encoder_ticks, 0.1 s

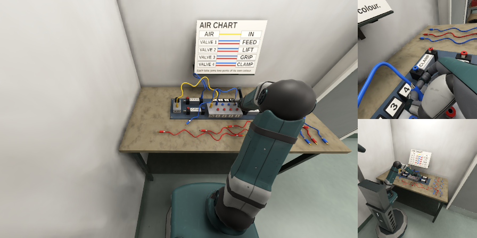R joints 24 27 109 -9 74, 670 -225 926, 73 31 -61, 26 -95 -18, 2, tips 21 34 107, 19 56 107, 7 45 63. Torso joints 524. Base. Head 0 49. Camera 18 172 1473, 66 0 -75, -1 -100 0
2315,2354,3291,1941,2888,2,21,34,107,19,56,107,7,45,63,524,0,0,2048,2043,2601

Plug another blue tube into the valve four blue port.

2317,2356,3292,1938,2888,0,22,49,100,21,45,101,7,45,62,524,0,0,2048,2043,2601
